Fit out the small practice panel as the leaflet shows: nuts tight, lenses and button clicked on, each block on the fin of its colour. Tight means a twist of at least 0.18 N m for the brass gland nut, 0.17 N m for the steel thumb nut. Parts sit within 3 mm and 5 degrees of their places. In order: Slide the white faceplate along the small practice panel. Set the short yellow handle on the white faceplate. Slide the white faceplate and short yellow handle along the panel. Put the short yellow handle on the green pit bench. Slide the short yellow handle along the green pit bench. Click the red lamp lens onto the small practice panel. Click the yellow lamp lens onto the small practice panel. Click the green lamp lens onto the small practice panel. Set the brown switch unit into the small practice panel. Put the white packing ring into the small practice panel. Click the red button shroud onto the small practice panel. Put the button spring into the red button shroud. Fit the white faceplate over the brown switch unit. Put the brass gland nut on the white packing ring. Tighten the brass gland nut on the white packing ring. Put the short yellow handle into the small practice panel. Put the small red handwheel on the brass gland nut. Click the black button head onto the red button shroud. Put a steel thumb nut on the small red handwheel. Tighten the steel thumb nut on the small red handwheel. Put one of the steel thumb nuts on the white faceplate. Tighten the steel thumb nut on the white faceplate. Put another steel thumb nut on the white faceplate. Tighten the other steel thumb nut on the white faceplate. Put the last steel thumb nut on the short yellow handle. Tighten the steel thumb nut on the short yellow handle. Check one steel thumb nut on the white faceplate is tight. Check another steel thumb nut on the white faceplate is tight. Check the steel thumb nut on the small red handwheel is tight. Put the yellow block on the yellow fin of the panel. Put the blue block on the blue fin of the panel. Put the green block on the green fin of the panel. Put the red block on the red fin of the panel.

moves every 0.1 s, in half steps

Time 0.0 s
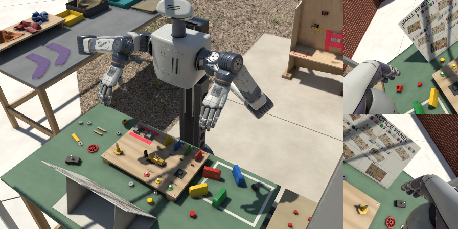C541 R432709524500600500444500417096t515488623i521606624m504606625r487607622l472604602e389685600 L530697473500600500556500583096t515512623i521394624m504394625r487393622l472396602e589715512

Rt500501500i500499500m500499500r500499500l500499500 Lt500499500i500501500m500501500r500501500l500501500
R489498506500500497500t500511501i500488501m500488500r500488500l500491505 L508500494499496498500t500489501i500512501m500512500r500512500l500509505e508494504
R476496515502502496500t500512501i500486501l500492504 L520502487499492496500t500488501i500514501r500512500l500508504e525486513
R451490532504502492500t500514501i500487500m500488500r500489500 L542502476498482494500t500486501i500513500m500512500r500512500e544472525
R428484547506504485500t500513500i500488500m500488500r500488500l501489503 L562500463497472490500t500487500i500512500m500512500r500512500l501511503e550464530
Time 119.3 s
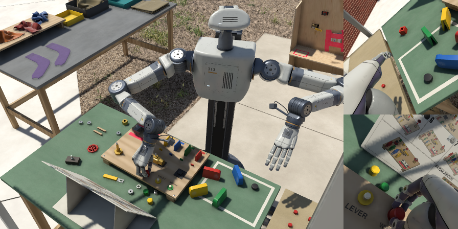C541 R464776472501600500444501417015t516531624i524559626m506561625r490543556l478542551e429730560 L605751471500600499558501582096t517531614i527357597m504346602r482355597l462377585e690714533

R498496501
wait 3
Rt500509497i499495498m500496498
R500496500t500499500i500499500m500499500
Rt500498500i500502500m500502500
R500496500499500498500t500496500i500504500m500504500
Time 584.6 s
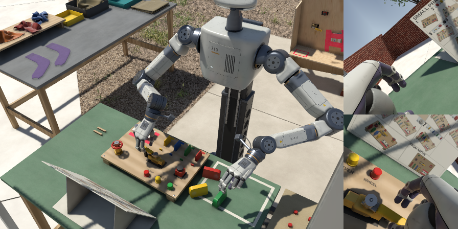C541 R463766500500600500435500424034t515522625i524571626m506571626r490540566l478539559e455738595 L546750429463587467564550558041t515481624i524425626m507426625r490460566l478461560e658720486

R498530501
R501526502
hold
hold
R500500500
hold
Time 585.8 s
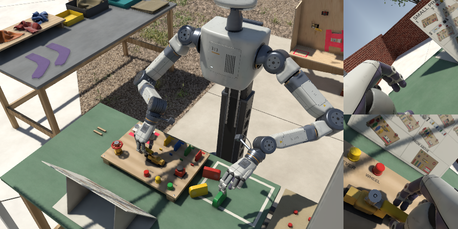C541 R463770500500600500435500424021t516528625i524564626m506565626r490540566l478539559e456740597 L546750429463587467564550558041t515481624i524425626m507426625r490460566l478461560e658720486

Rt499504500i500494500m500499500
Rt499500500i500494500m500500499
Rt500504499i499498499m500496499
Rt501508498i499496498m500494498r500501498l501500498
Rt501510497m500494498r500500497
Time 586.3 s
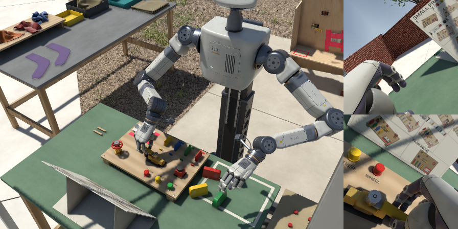C541 R463770500500600500435500424016t515530625i524560626m506563626r490540565l479539559e456740597 L546750429463587467564550558041t515481624i524425626m507426625r490460566l478461560e658720486

R499500498500494500500i499495498r500500497l501500497
R497500492500482500500r500500497
R496500491500480500500r500500497l500500498
R495498494500486500500i499496499m500498500r500500497l500500498
hold
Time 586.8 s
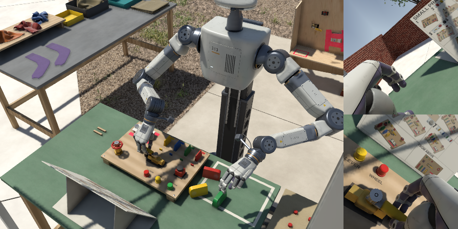C541 R463770499500600501443500418015t516529625i524559625m506559624r490540561l479540555e455738598 L546750429463587467564550558041t515481624i524425626m507426625r490460566l478461560e658720486

Ri500497499r500501497l500501498
hold
Rt500508498i500498499m500501500
Rt500503499i499499500m500501500r500499501l500499500
Rt500499500i499501500l500499501
Rt500497500i500503500m500503500
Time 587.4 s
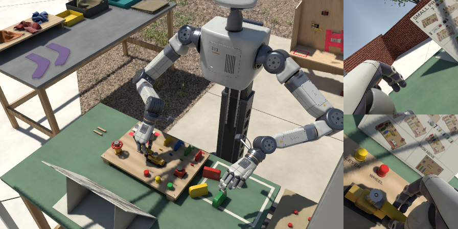C541 R463770499500600501444500417018t516527625i523559625m506560625r490540559l478540553e455738598 L546750429463587467564550558041t515481624i524425626m507426625r490460566l478461560e658720486

Rt500496500i500506500m500505500
R499500498t500493499i500511500m500510500r500500502l500500502
Rt499494499l500500503
Rt499498500m500506501r500501504l500500503
R500498500t499502500i501502500r500501504l500500503
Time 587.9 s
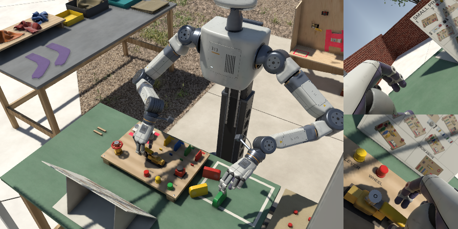C541 R462770499500600500444500417036t515519624i523570625m506570625r490540562l478539557e455738598 L546750429463587467564550558041t515481624i524425626m507426625r490460566l478461560e658720486

R500490500t500503500
R508480494r500500502l501500502
R545476471i500501500r500500502
R582480450e529512425
R570488457
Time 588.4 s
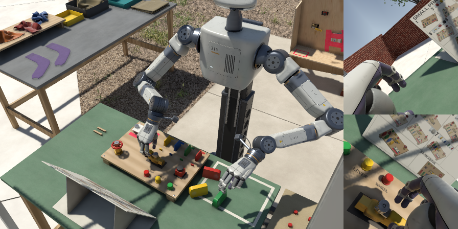C541 R470766494500600500444500417034t515522624i524571625m506571626r491540566l479539559e457739590 L545750429463587467565550558041t515481624i524425626m507426625r490460566l478461560e658720486

R530494480
hold
hold
hold
hold
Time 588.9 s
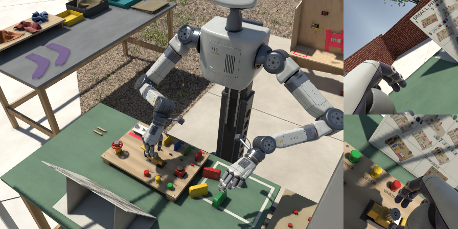C541 R474765492500600500444500417034t515522624i524572625m506571626r491540566l479539559e459739586 L545750429463587467565550558041t515481624i524425626m507426625r490460566l478461560e658720486

R494500505
R482500513500502500500
R465500524500504500500
R451500532499506498500
R445498537500506500500
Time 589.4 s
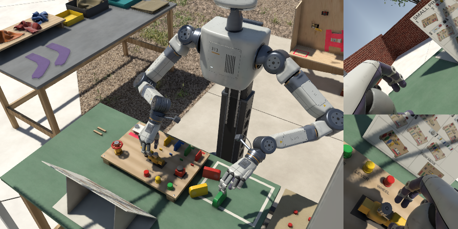C541 R468765495500600500442500419034t515522624i524572625m506571626r490540566l479539559e456739592 L546750429463587467564550558041t515481624i524425626m507426625r490460566l478461560e658720486

R448502534500506500500
R459510529
R472520519
R486522511
R495520504
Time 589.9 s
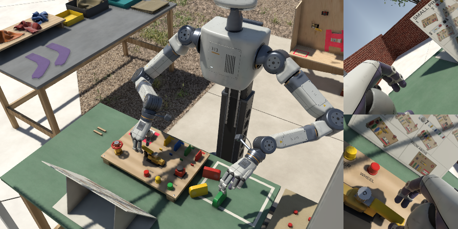C541 R459768502500600500440500420034t515522624i524572625m506571626r491540566l479539559e454737600 L546750429463587467564550558041t515481624i524425626m507426625r490460566l478461560e658720486

R499512498
R499506496
R496500495
R495500494
R495500494
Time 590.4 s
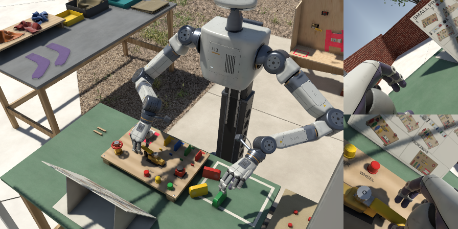C541 R458770501500600500440500420035t515521624i524572625m506571626r491540566l479539559e454738600 L546750429463587467564550558041t515481624i524425626m507426625r490460566l478461560e658720486

R496500495
Rt500503500
Rt500504500
Rt500505500
hold
Rt500506500
R500500500t500506499
R505500506t500507499
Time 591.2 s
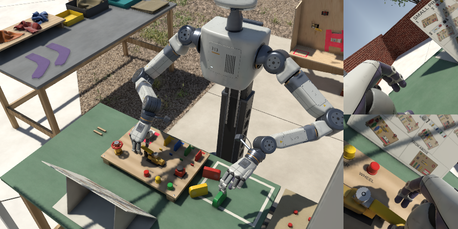C541 R458769501500600500440500420036t515521625i524572625m506571626r490540566l479539559e454738600 L546750429463587467564550558041t515481624i524425626m507426625r490460566l478461560e658720486

R506494508
R504484505
R510476493500504500500
R527478479500510500500e508502464
R547486467500514500500t500499500
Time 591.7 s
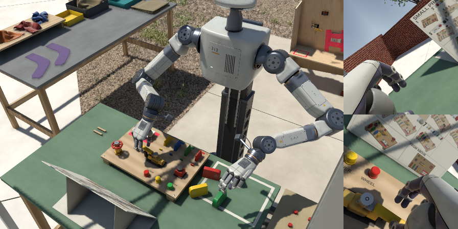C541 R462765499500600500436500423030t515526624i524572625m506571626r491540566l479539559e454738597 L546750429463587467564550558041t515481624i524425626m507426625r490460566l478461560e658720486

R557494462500516500500t500497500
R557498462500516500500
R550502467500516500500t500497500
R536508478500512500500
R517516489t500499500
